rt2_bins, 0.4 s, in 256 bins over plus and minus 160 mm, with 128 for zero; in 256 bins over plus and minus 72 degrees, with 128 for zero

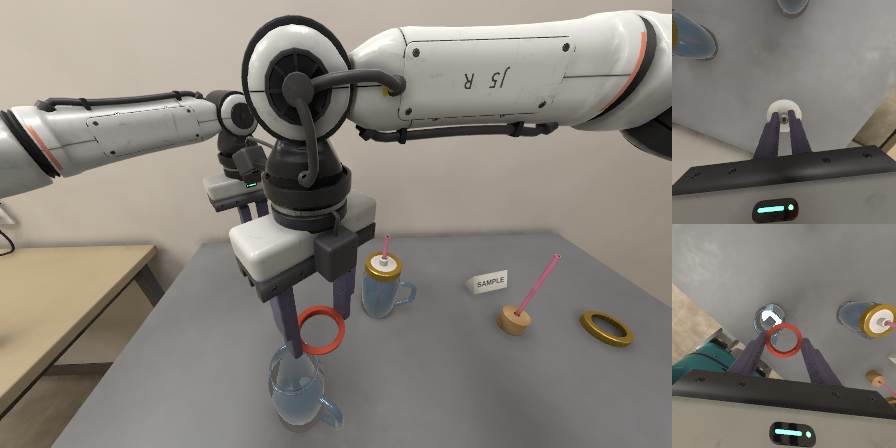R 331 -12 200, 0 -1 -100, 55 -83 1, 65. L 552 98 160, 0 0 -100, -50 87 0, 17. Base. Camera 158 -11 462, 83 -11 -54, -13 -99 0

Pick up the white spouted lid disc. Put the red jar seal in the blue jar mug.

0 120 154 104 128 128 135 131 123 130 133 128 128 128 228 128 128 128
